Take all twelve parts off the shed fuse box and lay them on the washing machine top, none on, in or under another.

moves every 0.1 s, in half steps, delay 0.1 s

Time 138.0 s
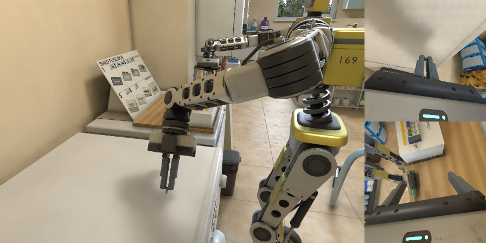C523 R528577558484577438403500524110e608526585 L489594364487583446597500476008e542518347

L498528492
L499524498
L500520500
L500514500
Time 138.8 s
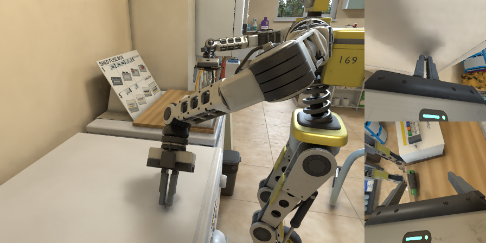C523 R528577558484577438403500524110e608526585 L488602361486582444597500476008e540520349

hold
hold
L500502500
L500504500
hold
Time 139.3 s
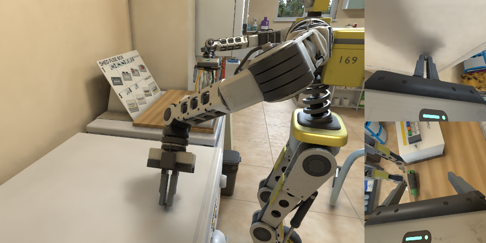C523 R528577558484577438403500524110e608526585 L488603361486582444597500476008e540520349

L500500500500500500514
L500500500
hold
hold
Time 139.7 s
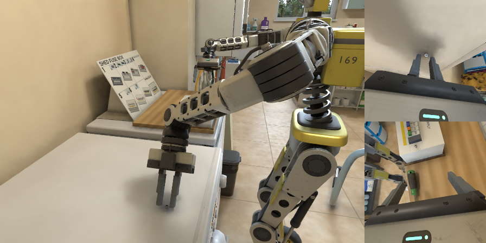C523 R528577558484577438403500524110e608526585 L488603361486582444597500476022e540520349

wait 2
L500494500
L500488500
L501480504
L500474508
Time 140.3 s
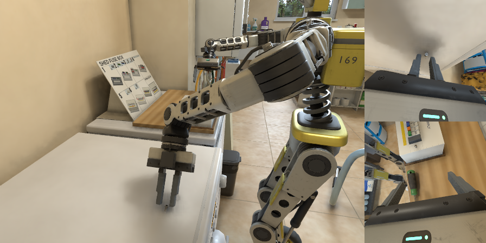C523 R528577558484577438403500524110e608526585 L488601361486582444597500476022e540520348

L504468520504500499500
L508466535508500498500
L512466555510500497500
L513468569512500497500
